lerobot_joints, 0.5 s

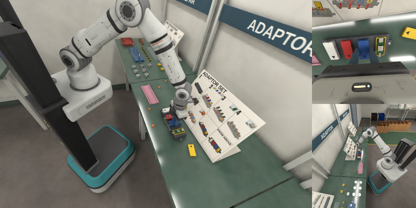R joints 72 47 99 0 33 -37, 234 -528 857, 0 0 -100, -57 -82 0, 29. Torso joints 555. Base. Camera -263 -694 1480, 61 37 -70, 58 -81 7
{"j1.pos": 71.8, "j2.pos": 47.4, "j3.pos": 99.2, "j4.pos": 0.3, "j5.pos": 33.2, "j6.pos": -37.1, "grip.pos": 26, "t1.pos": 555.4, "forward.pos": 0.0, "left.pos": 0.0, "turn_left.pos": 0.0}

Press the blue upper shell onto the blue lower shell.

{"j1.pos": 71.8, "j2.pos": 48.2, "j3.pos": 99.1, "j4.pos": 0.3, "j5.pos": 32.4, "j6.pos": -37.0, "grip.pos": 0, "t1.pos": 555.4, "forward.pos": 0.2, "left.pos": 0.0, "turn_left.pos": 0.0}
